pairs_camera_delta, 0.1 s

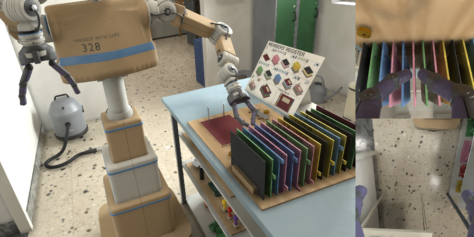R -366 -68 838, 10 88 46, 94 -24 26, 126, tips 0 -74 146, 0 74 147. L 282 17 1142, 31 88 -36, 94 -23 25, 6, tips 0 12 146, 0 -11 147. Base. Camera 679, -10 -88 -46

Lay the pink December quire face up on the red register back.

R: position x=+0 y=+0 z=+0 rotation rx=+0.0 ry=+0.0 rz=-0.1 | L: position x=+9 y=+31 z=-16 rotation rx=+0.0 ry=+0.0 rz=-0.1 grip=+1 thumb thumb_x=+0 thumb_y=+0 thumb_z=+1 index index_x=+0 index_y=-1 index_z=+0 | base forward=+0 left=+0 turn_left=+0.0
